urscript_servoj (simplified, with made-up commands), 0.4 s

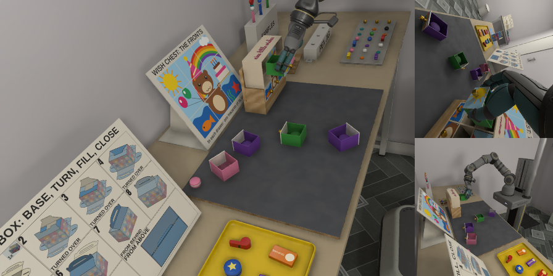R joints 58 45 68 95 -6 40 -95, 556 28 169, 40 -5 -92, 12 99 0, 48, tips 13 6 105, 18 66 105, 3 67 105. Torso joints 529. Base. Camera 311 948 677, 41 -68 -61, -91 -38 -19
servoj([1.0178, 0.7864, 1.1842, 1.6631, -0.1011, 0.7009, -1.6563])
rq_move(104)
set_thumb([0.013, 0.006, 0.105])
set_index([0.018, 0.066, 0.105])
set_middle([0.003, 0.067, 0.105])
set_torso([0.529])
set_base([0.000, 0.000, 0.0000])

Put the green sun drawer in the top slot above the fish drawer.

servoj([0.9893, 0.7969, 1.1654, 1.6268, -0.1081, 0.7196, -1.6484])
rq_move(150)
set_thumb([0.013, 0.016, 0.104])
set_index([0.018, 0.060, 0.105])
set_middle([0.003, 0.064, 0.105])
